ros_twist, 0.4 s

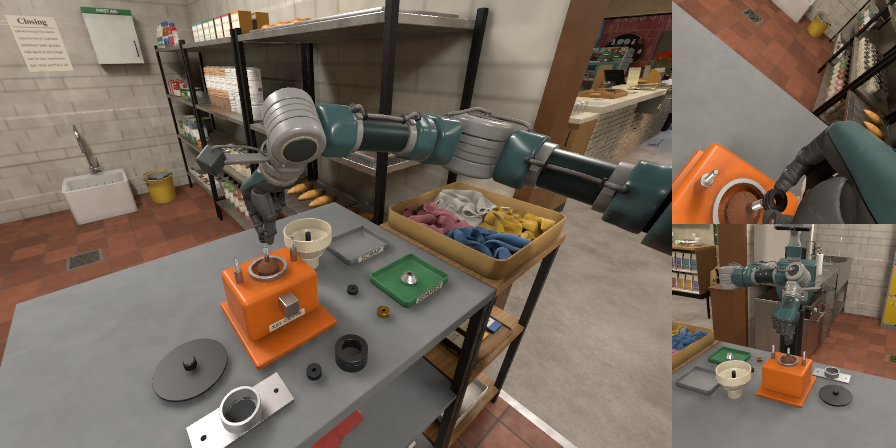R 650 42 198, 0 0 -100, 97 -25 0, 6, tips 15 31 124, 15 60 126, 6 44 65, -10 41 58, -22 40 53. Base. Camera 262 326 467, 55 -69 -48, -79 -62 -1

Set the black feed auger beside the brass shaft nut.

twist: {linear: {x: -0.130, y: -0.087, z: -0.040}, angular: {x: 0.00, y: 0.00, z: 0.00}}
gripper: {position: 0.000}
thumb: {thumb_x: 0.000, thumb_y: 0.000, thumb_z: 0.000}
index: {index_x: 0.000, index_y: 0.000, index_z: 0.000}
middle: {middle_x: 0.000, middle_y: 0.000, middle_z: 0.000}
ring: {ring_x: 0.000, ring_y: 0.000, ring_z: 0.000}
little: {little_x: -0.001, little_y: 0.003, little_z: -0.001}
cmd_vel: {linear: {x: 0.000, y: 0.000}, angular: {z: 0.000}}
